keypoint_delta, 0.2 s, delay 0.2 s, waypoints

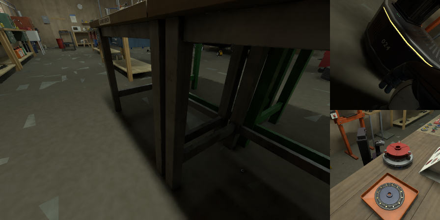R 437 571 -51, 1 100 1, -95 1 -30, 29, tips 12 18 104, 20 60 106, 5 60 105, -8 34 56, -18 33 50. Base. Head 5 30. Camera 771, 0 50 87, 100 0 0

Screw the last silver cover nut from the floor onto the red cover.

R499500500507499501498500499t500500500i500500500m500501501r500499499l500500499 B500500606 E499500
